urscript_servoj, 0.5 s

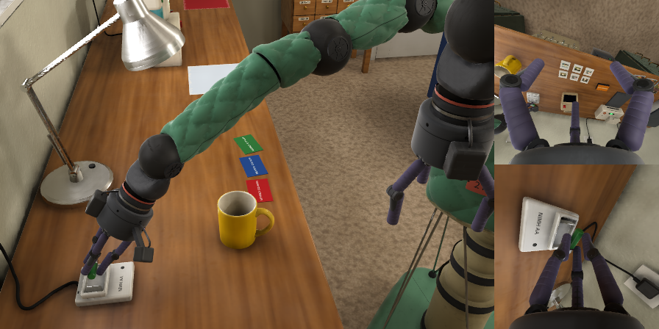R joints 27 67 17 24 -30 26 64, 796 -546 70, 56 -28 -78, 82 32 47, 21. L joints -28 45 6 72 -19 68 37, 576 -70 306, 0 0 -100, 0 100 0, 102. Torso joints 281. Camera 1062 11 704, -63 -49 -60, -61 79 -1
servoj([0.4737, 1.1733, 0.2961, 0.4173, -0.5209, 0.4466, 1.1152]) # right
rq_move(203) # right
servoj([-0.4907, 0.7874, 0.0990, 1.2556, -0.3334, 1.1878, 0.6459]) # left
rq_move(0) # left
set_torso([0.281])

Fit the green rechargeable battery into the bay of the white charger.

servoj([0.4797, 1.2356, 0.2497, 0.3889, -0.5039, 0.4528, 1.0919]) # right
rq_move(255) # right
servoj([-0.4906, 0.7891, 0.0985, 1.2538, -0.3332, 1.1890, 0.6456]) # left
